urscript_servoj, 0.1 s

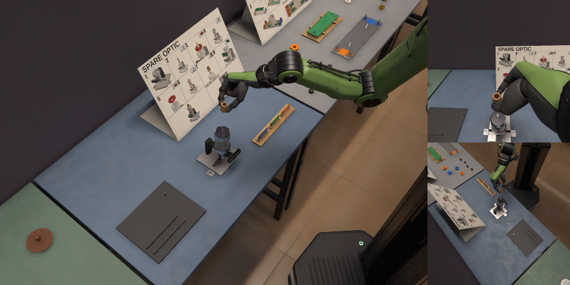R joints 8 17 114 -76 72, 560 -258 287, 46 33 -82, 57 -82 0, 6, tips 15 33 124, 15 62 125, 7 45 63, -10 42 56. Torso joints 941. Base. Camera 640 541 1157, -4 -61 -79, -100 6 0
servoj([0.1380, 0.2983, 1.9946, -1.3286, 1.2519])
rq_move(240)
set_thumb([0.015, 0.033, 0.124])
set_index([0.015, 0.062, 0.125])
set_middle([0.007, 0.045, 0.063])
set_ring([-0.010, 0.042, 0.056])
set_torso([0.941])
set_base([0.000, 0.000, 0.0000])

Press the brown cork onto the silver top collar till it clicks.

servoj([0.1182, 0.2927, 1.9547, -1.2642, 1.2448])
rq_move(255)
set_thumb([0.016, 0.049, 0.119])
set_index([0.018, 0.046, 0.119])
set_ring([-0.010, 0.041, 0.057])
